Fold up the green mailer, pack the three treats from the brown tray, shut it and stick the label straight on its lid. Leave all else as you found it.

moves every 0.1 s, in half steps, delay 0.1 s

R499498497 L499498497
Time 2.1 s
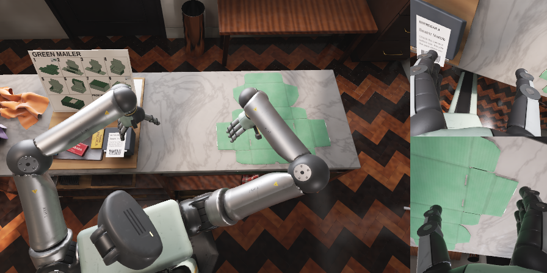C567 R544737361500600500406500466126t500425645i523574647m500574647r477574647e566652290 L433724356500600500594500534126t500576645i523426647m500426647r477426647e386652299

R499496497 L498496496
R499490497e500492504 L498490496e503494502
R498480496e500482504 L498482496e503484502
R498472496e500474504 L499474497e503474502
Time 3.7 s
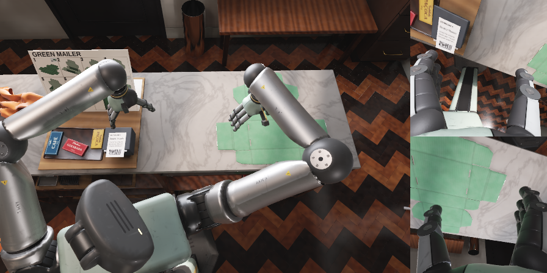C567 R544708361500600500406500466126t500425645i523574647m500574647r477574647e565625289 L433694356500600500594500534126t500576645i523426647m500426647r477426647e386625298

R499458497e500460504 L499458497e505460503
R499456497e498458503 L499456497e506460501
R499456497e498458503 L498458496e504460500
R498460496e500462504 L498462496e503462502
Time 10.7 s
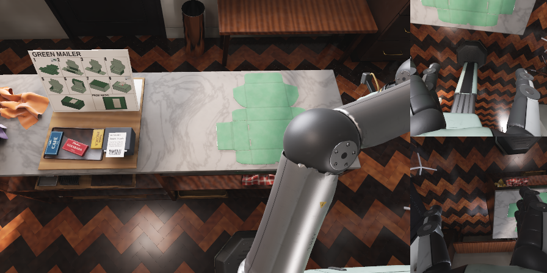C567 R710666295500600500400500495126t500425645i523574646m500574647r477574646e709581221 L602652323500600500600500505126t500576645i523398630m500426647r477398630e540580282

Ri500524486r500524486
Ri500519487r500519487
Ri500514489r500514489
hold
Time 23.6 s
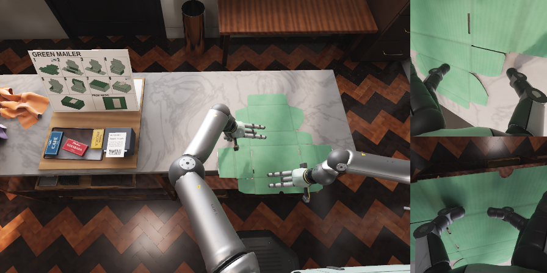C567 R595768314483598513402483495036t500468633i523601631m500522629r477601631e678677293 L543759362545589508411545500098t500559645i523397629m500443647r477397629e488662292

R501520498
R499516497t500502498i500503498m500493497r500503498
R499510497i500504496m500501500r500504496
hold
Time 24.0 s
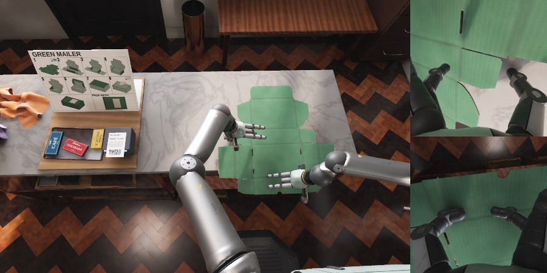C567 R595772314483598513402484495036t500470628i523599632m500524630r477599632e678679292 L543760362545589508411545500098t500559645i523397629m500443647r477397629e488663292

R501500498t500501501
hold
hold
Rt500500501
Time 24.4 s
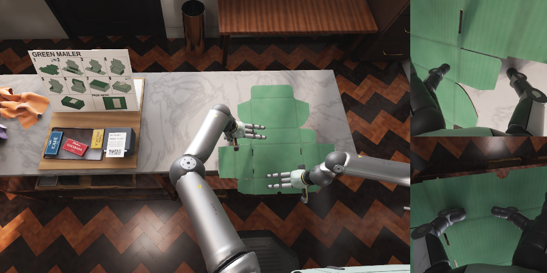C567 R595772314483598513402483495039t500471629i523602629m500527631r477602629e678680292 L543760362545589508411545500098t500559645i523397629m500443647r477397629e488663292

L500498496
L500496496
hold
hold
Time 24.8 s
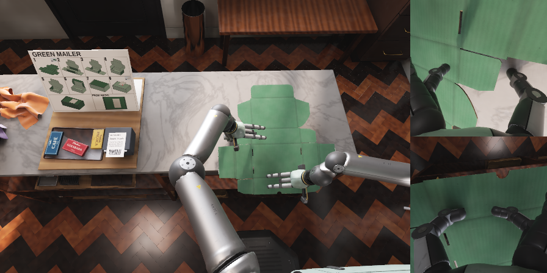C567 R595772314483598513402483495039t500471629i523602629m500528631r477602629e678680292 L543759362545589508411545500098t500559645i523397629m500443647r477397629e488663292

hold
L517498499501500498500t500499500
L533498499t500494501i500502501m500506501r500502501
L540498499501500498500t500499500i500500501m500501500r500500501
Rt500499501 L538496499t500497500m500504500
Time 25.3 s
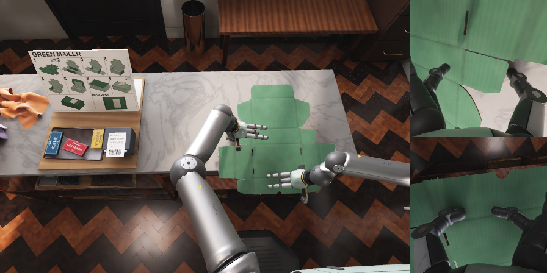C567 R595772314483598513402483495039t500471629i523602629m500528631r477602629e678680292 L547759362546589508411546500097t500558645i523398629m500443647r477398629e489663292

L525498497499500502500t500488501i500502502m500518500r500502502
L510498495499500506500t500481500i500505504m500527499r500505504
L500500496t500473499i500506505m500538495r500506505
L499502495t500478498i500506505m500530495r500506505
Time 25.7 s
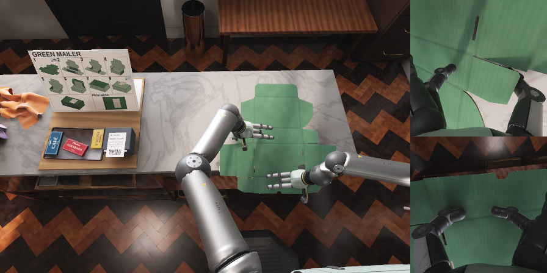C567 R595773314483598513402483495039t500470629i523602629m500528631r477602629e678680292 L552759362544589508410544500074t500549646i523400631m500458647r477400631e492663293

Rt500499500 L496504495t500480497i500506505m500526493r500506505
L494504499i500507505m500514496r500507505
L494504499t500481491i500507504m500518491r500507504
L494504499t500486492i500507504m500516492r500507504
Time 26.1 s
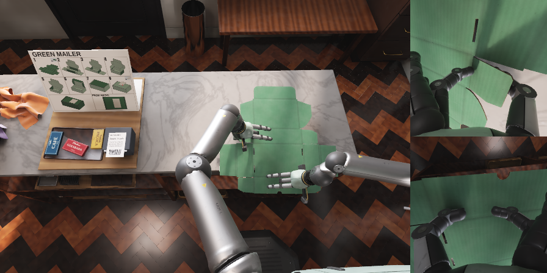C567 R595772313483598513401484495039t500471628i523602629m500528631r477602629e678679292 L552760362544589507410544500024t500527644i523407637m500485643r477407637e492664293

L496508500t500488492i500507504m500519487r500507504
Rt500498502 L498510499t500491489i500507504m500512477r500507504
Rt500498503 L500506500t500494485i500507504m500504483r500507504
Lt500498489i500507504m500495492r500507504
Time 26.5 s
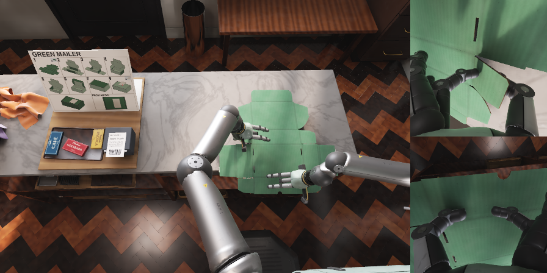C567 R595772313483598514401484495038t500472627i523602629m500528631r477602629e677679292 L551761362544589507410544500003t500516636i523415641m500495634r477415641e493664293

Lt500500493i500507503m500488504r500507503
Rt500497503 Lt500502497i500504502m500486509r500504502
Lt500501500i500501500m500492506r500501500
L501498498t500499501i500498499m500503498r500498499
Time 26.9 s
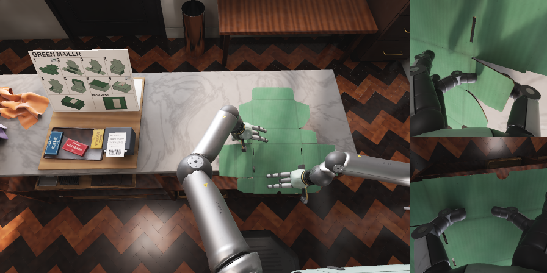C567 R595772314483598513401484495039t500471629i523602629m500528631r477602629e677679292 L551762362544590508410544500010t500516627i523423645m500488626r477423645e493665293

Li500497499m500510493r500497499
Lt500498502m500509493
Lt500499504m500505496
Lt500500505
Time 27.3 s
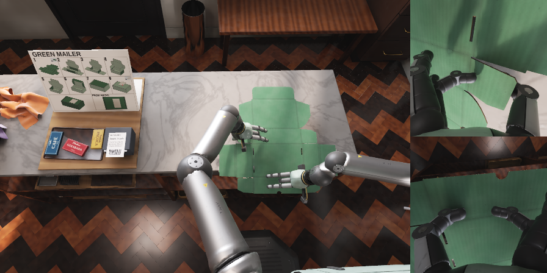C567 R595772314483598513402484495039t500471629i523602629m500528631r477602629e677679292 L551762362544590508410544500008t500517629i523420644m500491623r477420644e493665293

Rt500497501 Lt500500506m500499500
Lt500508510i500493496m500490503r500493496
Lt500525511i500487492m500478506r500487492
Lt500532509i500486492m500470510r500486492
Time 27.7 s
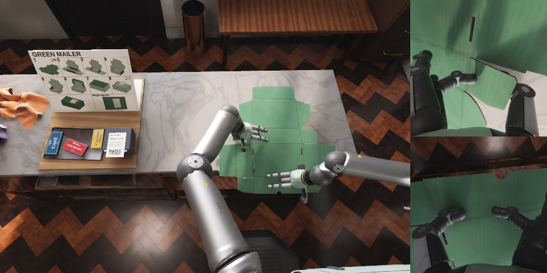C567 R595772314483598513402483495039t500470629i523602629m500528631r477602629e677680292 L551762362544590508410544500015t500520638i523417643m500488623r477417643e493665293

Lt500528505i500487491m500473511r500487491
Lt500514502i500489492m500487509r500489492
Lt500507500i500495495m500497505r500495495
Rt500498500 Lt500506500m500503503
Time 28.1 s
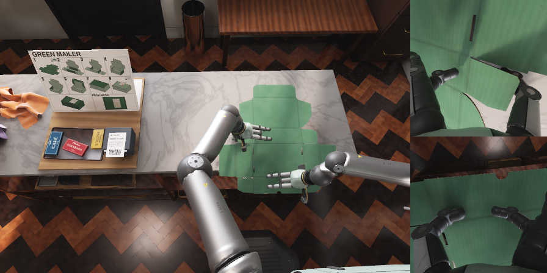C567 R595772314483598513402483495040t500470630i523602629m500528631r477602629e678680292 L551762362544590508410544500067t500545645i523403634m500460636r477403634e493664294

Rt500499500 Lt500506499i500496496m500503501r500496496
Lt500504498i500496496r500496496
Lt500503497i500496496r500496496
hold
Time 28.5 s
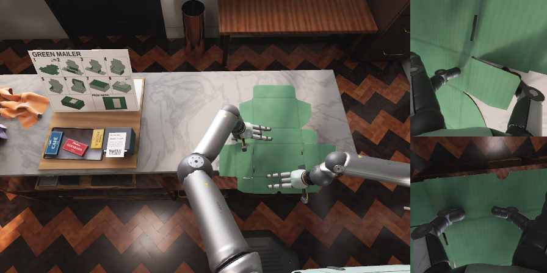C567 R595773314483598513402483495040t500470629i523602629m500528631r477602629e678680292 L552761362544590508410544500065t500546644i523403634m500463637r477403634e493664294

L498502496
hold
R500496500 Lt500502501
R500482500t500500501 Lt500503501
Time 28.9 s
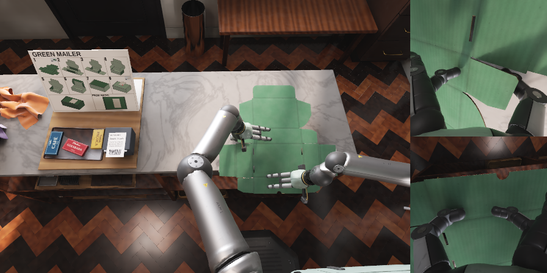C567 R595772314483598513402484495040t500470629i523602629m500528631r477602629e678680292 L551762362544590508410544500065t500546642i523403634m500463637r477403634e493665294

R500464500 Lt500503502
R501458503 L501502498
R504460509e501474514 L503504499502502501500t500503502
R513474540497500493500t500501499 L503506499
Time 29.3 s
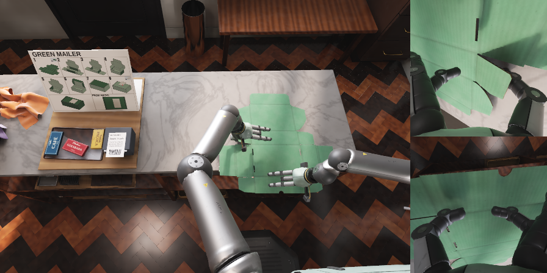C567 R595765314483598513402483495040t500470630i523602629m500528631r477602629e679677293 L551762362543590508410543500065t500546643i523403634m500463637r477403634e493664294

R524486577497502486500 L503508502500502500500
R530494595497504482500 L501510505500502500500
R534496595498504480500 L500510507
R534494595498506480500 L501510503501502498500t500505502
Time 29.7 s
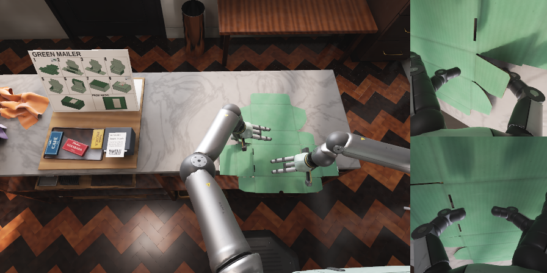C567 R601763331493599512400493497039t500471629i523602629m500528631r477602629e673671298 L551762363542591507409542501064t500544644i523403634m500463637r477403634e495664294

R531498584499504483500 Lt500506502i500494495m500502498r500494495
R519514551499502490500 L501510498501502498500t500507501m500501500
R506530517 Lt500500501i500496496m500509498r500496496
R502540501 Lt500489500i500501500m500521495r500501500
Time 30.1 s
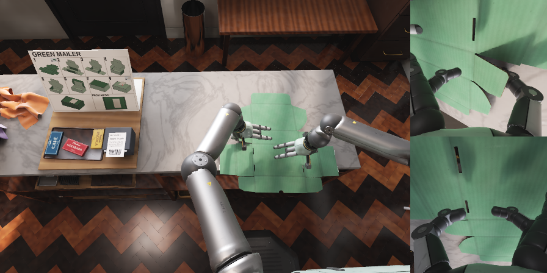C567 R606765345503599510400503499039t500471629i523602629m500528631r477602629e664668302 L551762363541591507409541501061t500543645i523399631m500464637r477399631e496664295

R501540498 L504508498501502494500t500477497i500505504m500531488r500505504
R500524500i500499501 L504502498503502488500t500476496i500506505m500527488r500506505
R501510498i500499502 L502490497501502482500t500510498i500496497m500484501r500496497
L505476499501502482500t500511487m500475506
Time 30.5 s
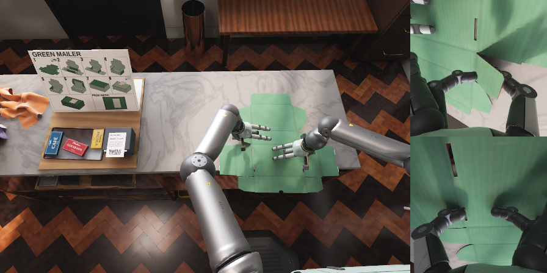C567 R607770346502599510400502499038t500471628i523604627m500527629r477602629e662671302 L551763363545589507411545502014t500525643i523404634m500493626r477404634e495665294

Rm500502503 L514468499501502487500t500515485
Rt500499501i500497503 L522470499t500509485
L531472500499500502500t500508491
Rm500503503 L535476500499500506500t500505496
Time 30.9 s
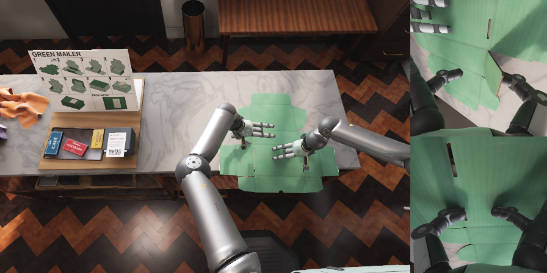C567 R606770346502599510400502499038t500471628i523604628m500526629r477602629e663671301 L554757363552585507414552503056t500540629i523398629m500467634r477398629e492664293

Ri500498502m500503504 L538482499500500507500t500501498
Ri500497503m500504504 L542490497504498509500t500498500e521488512
L546494497506498513500t500496501
L548504498505500515500t500495502
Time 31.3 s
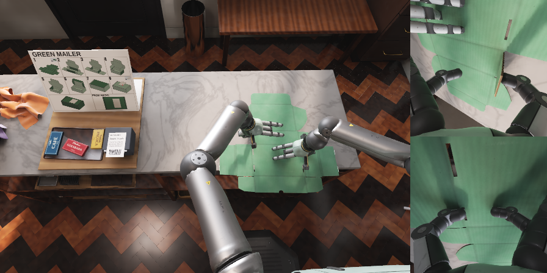C567 R606770346501599510400502499038t500471629i523604628m500526629r477602629e663671301 L563754363546588509411546503059t500543626i523398629m500466634r477398629e495662295

Ri500497503m500505504 L547516500503500514500t500494503
Rt500500501 L544526501501498510500t500494504
Rm500506504 L535528500499498506500t500494504
Rm500506505 L519518500t500495504
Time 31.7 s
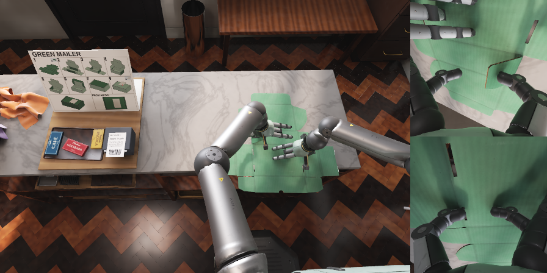C567 R606770346501599510400501499038t500471629i523604628m500526630r477602629e663671301 L572758363538592510408538503054t500538630i523398629m500466634r477398629e505662298

Rm500507505 L505506499t500496503
Rt500499501
hold
Ri500496502m500508505
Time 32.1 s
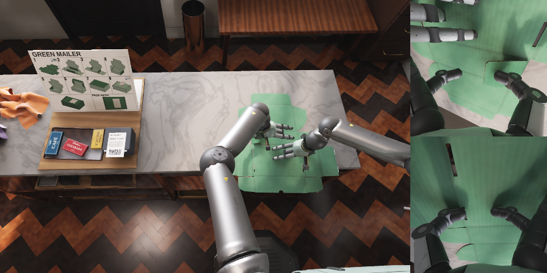C567 R606770346501599510400502499038t500471629i523603628m500526630r477602629e663671302 L574759363537592510407537503050t500534633i523398629m500466634r477398629e508663299

Lt500500501
Ri500497502 Lt500501500
Ri500498501m500509505
Ri500501500 Lt500502499
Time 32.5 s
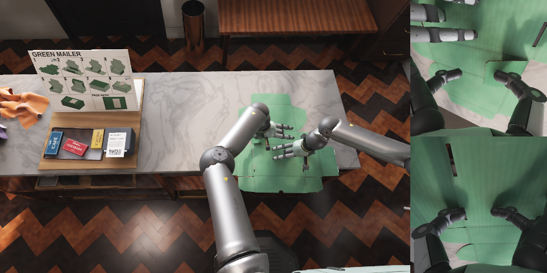C567 R606770346501599510400502499038t500471629i523603628m500526630r477602629e663671302 L574759363537592510407537503050t500534633i523398629m500466634r477398629e508663299

Ri500500501m500510505
Rt500499500i500499501 L500500500
Ri500495504 L499500502t500502499
Rm500510506
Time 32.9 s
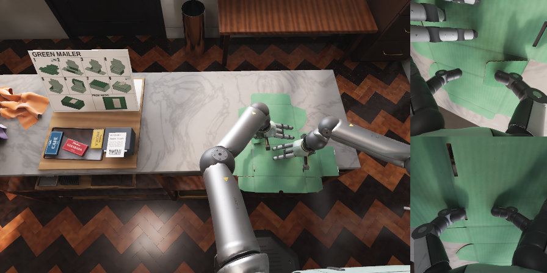C567 R607770346502599510400502499038t500471629i523604628m500527630r477602629e662671302 L574759364537592510407537503051t500535632i523398629m500466634r477398629e508663299

Ri500495504
Ri500495504m500511506 Lt500501500
Ri500496503
R501498491i500497503m500512506 L493492500505500503500t500496497m500503497
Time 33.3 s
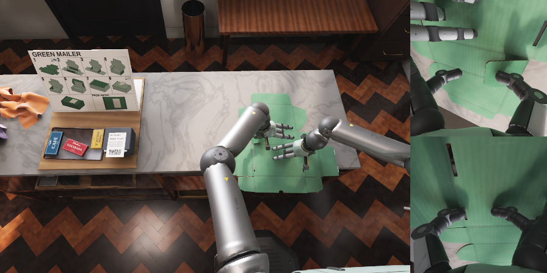C567 R606770346502599510400502499039t500470629i523603628m500527630r477602629e663671302 L574759364537592510407537503052t500536632i523398629m500466634r477398629e509663299

R500476481 L483480501513500510500t500494497m500505497
R487468452506500494500i500497503e508488502 L476468502518502513500
R466478417516496493500t500501500i500501500m500499499e502490504 L475466499518502513500m500504499
R450494393520494493500m500492496e485496505 L456470504514500511500m500505500
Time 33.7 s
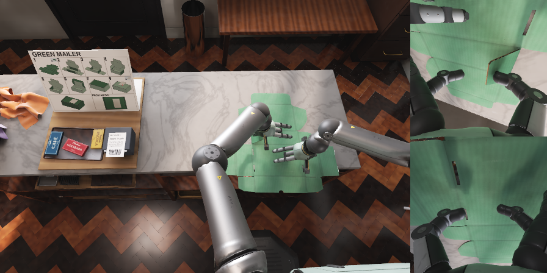C567 R605765339504599513400504499050t500470629i523600631m500538636r477602629e665669302 L570755365531593519405530507044t500532629i523398629m500470631r477398629e503661298

R447502389521494496500i500502498m500491496e458492512 L420476513507498509500
R446502391521492496500m500493497e430472523 L420494517500498507500t500497501m500503500
R448500392520492493500e395462528 L460520509t500496500m500502499
R450498393520494493500e359464518 L495534501t500494499i500502502m500506498r500502502
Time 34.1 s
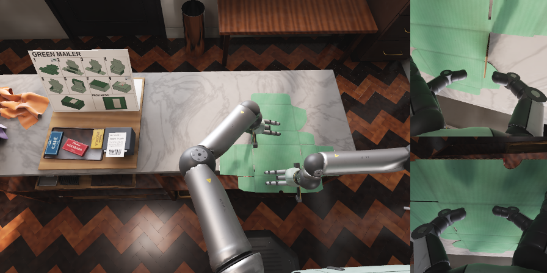C567 R593766315506595530400508494040t500471629i523602630m500529631r477602629e657666305 L556752368525594523403524507037t500530629i523398629m500474631r477398629e495657297

R450500393521494496500e332468500 L505536499t500498500i500500499m500501500r500500499
R461512414516496496500e351486483 L505526499t500499499i500501500m500504499r500501500
R482536456e421510480 L502512497t500500501i500499499m500501501r500499499
R494554487 Lt500496500m500504500
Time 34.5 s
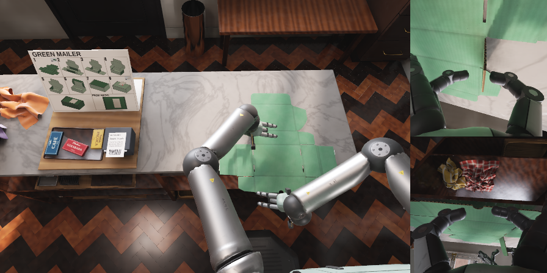C567 R583768296507590543401512491039t500471629i523602629m500528631r477602629e624660305 L556759368525594523403524507031t500526628i523401632m500478630r477401632e498660297

R503560499500500500500 L504498500502500501500m500504501
R504550505 Lt500495500m500504501
R502524513 Lt500496500m500504500
R500506519e524500507 Lt500496500m500505500
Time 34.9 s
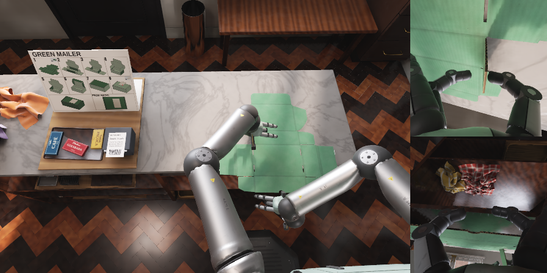C567 R583779297508590543401513492039t500471629i523602629m500528631r477602629e621667302 L556759369524594523403523507023t500523629i523399631m500482631r477399631e498661297

R502498524e525496508 Lt500496500m500505500
R502498520 Lt500496500m500505500
R501496510 Lt500496500m500505500
Lt500496500m500505500
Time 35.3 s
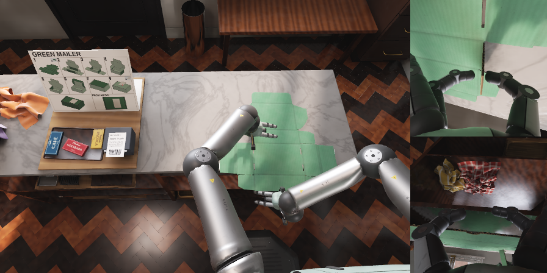C567 R583779301508590543401513491039t500471629i523602629m500528631r477602629e624667303 L556759368524594523403523507013t500518629i523399631m500488631r477399631e497661297

Lt500496499m500505500
Lt500495499m500505500
Lm500505500
Lt500495500m500504500
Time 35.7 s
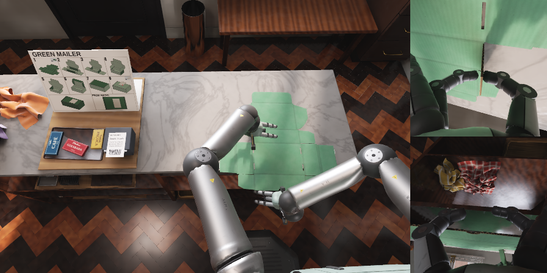C567 R583779301508590543401513491039t500471629i523602629m500528631r477602629e624667303 L556759368524594523403523507004t500515629i523399631m500493631r477399631e497661297

R504500498 L502498497t500495500
Lt500499499m500502499
L504498498t500497497i500501500m500508495r500501500
Lt500494495i500503503m500513491r500503503
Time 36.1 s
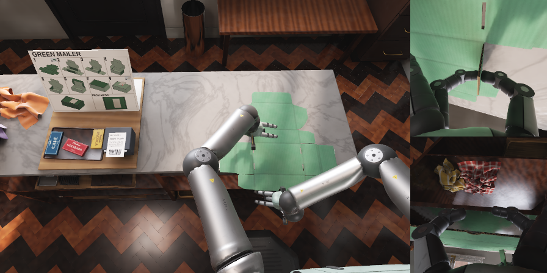C567 R583779301508590543401513491039t500471629i523602629m500528631r477602629e624667303 L556759368524594523403523507000t500512629i523400631m500495631r477400631e498661297

L502498497t500492494i500506505m500515489r500506505
L502496497t500491495i500506505m500514491r500506505
L504490493i500506505r500506505
L509486489503500499500i500506504r500506504
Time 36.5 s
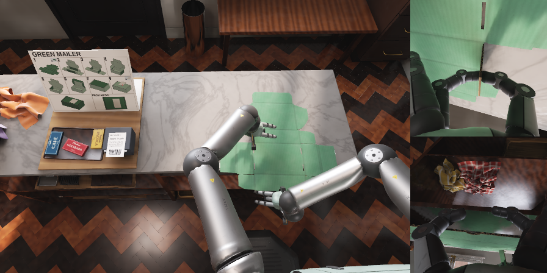C567 R583779301508590543401513491039t500471629i523602629m500528631r477602629e624667303 L557759368524594523403523507000t500512628i523406636m500496630r477406636e498661297

L508486479504498500500
Rt500499500 L503488467
L500490461503500499500
L502496454504502500500
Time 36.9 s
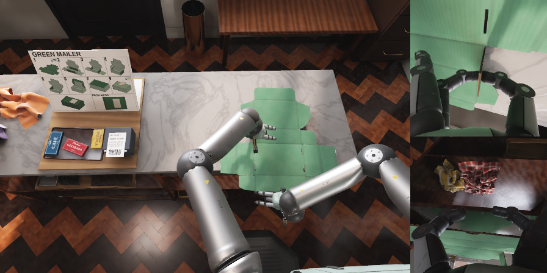C567 R584779301508590543401513491040t500471629i523602629m500528631r477602629e624667303 L557756364524593526403523506000t500512629i523414642m500496630r477414642e493660295

L504502451503502499500
L504508451503500499500
L503514453503500499500
L502518454502500501500
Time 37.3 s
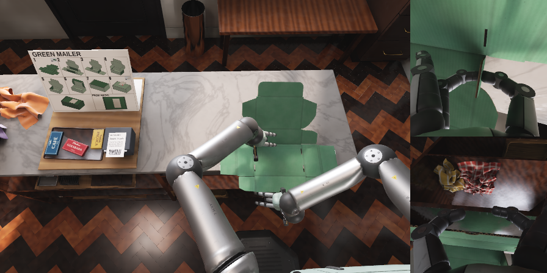C567 R584779300507590543401513490040t500470629i523602629m500528631r477603629e624667303 L557756356524592530403523508000t500512629i523415643m500496630r477415643e486660292

Rt500501500r500500501 L501522459503498507500e496506495
R501498505 L502526462504496512500
L504526465502496515500
Rr500498502 L504528470501496517500
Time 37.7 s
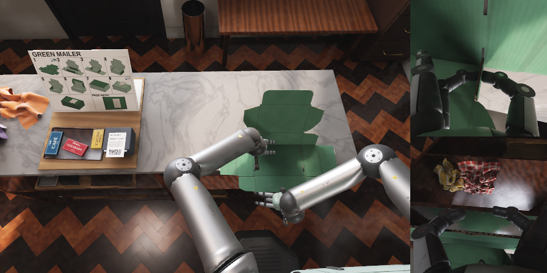C567 R583779300507590543401513490040t500471629i523602629m500528631r477604628e624667303 L557761349516593533401515506000t500512629i523415643m500497630r477415643e486662291

Rr500497503 L502526480495496513500
L502522489486496508500
L500520496480498507500
Rr500497503 L500518496481498505500
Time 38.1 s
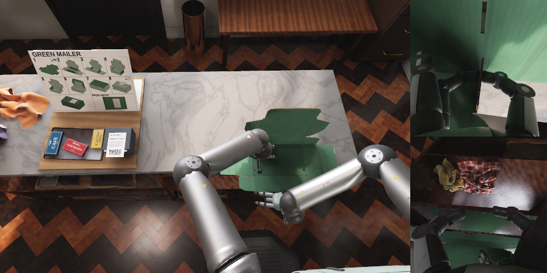C567 R583779301507590543401513490039t500471629i523602629m500528631r477603629e624667303 L557764346509595528400509503000t500512628i523415643m500497630r477415643e491664293

Rr500497503 L499512497486498503500
L499508497
Rr500497503
hold
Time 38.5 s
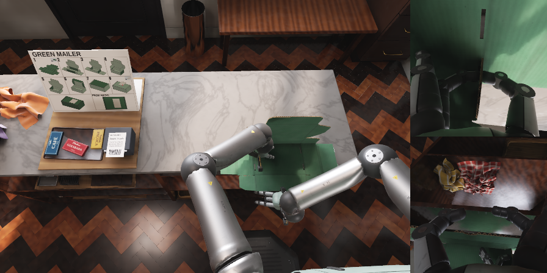C567 R584779301507590543401513491039t500471629i523602629m500528631r477601630e625667303 L557766346507598521400507502000t500512628i523415643m500497630r477415643e496664295

Lt500490494m500515490
Rr500497502 L498510496492498509500t500485490m500522483
Rr500499501 L499514495483496520500t500484489m500523481
Rr500501500 L498518492477496526500m500524481
Rr500503497 L496520491477494526500i500496498
